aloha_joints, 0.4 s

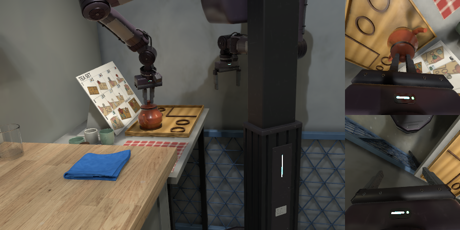R joints -4 1 -14 99 1 -95 14, 422 -137 131, 0 0 -100, 0 100 0, 110. L joints 48 69 -90 112 -43 -35 120, 378 284 131, 24 0 -97, -4 100 0, 18. Torso joints 930. Base. Camera -1028 701 515, 89 -33 -30, -37 -93 -7
[0.837, 1.211, -1.563, 1.960, -0.757, -0.603, 2.095, 0.16, -0.068, 0.019, -0.246, 1.728, 0.009, -1.658, 0.237, 1.00, 0.930, 0.000, 0.000, 0.000]

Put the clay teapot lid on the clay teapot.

[0.825, 1.209, -1.569, 1.951, -0.724, -0.608, 2.075, 0.34, -0.068, 0.019, -0.246, 1.729, 0.009, -1.658, 0.238, 1.00, 0.930, 0.000, 0.000, 0.000]
